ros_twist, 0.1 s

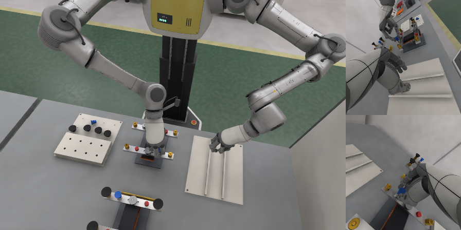R 605 53 133, 0 7 -100, 98 21 2, 12, tips 16 35 134, 26 63 136, 6 63 135, -11 47 60. L 540 296 134, 0 0 -100, -37 93 0, 40, tips 14 -23 134, 26 -79 135, 7 -79 135, -11 -43 71. Base. Camera 968 138 860, -59 -8 -80, -20 98 5

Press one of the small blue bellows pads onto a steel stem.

right_twist: {linear: {x: 0.000, y: 0.001, z: -0.030}, angular: {x: 0.00, y: 0.00, z: 0.00}}
right_gripper: {position: 0.000}
right_thumb: {thumb_x: 0.000, thumb_y: 0.000, thumb_z: 0.000}
right_index: {index_x: 0.000, index_y: 0.000, index_z: 0.000}
right_middle: {middle_x: 0.000, middle_y: 0.000, middle_z: 0.000}
right_ring: {ring_x: 0.000, ring_y: 0.000, ring_z: 0.000}
left_twist: {linear: {x: 0.000, y: 0.000, z: 0.000}, angular: {x: 0.00, y: 0.00, z: 0.00}}
left_gripper: {position: 0.040}
left_thumb: {thumb_x: 0.000, thumb_y: 0.000, thumb_z: 0.000}
left_index: {index_x: 0.000, index_y: 0.000, index_z: 0.000}
left_middle: {middle_x: 0.000, middle_y: 0.000, middle_z: 0.000}
left_ring: {ring_x: 0.000, ring_y: 0.000, ring_z: 0.000}
cmd_vel: {linear: {x: 0.000, y: 0.000}, angular: {z: 0.00}}
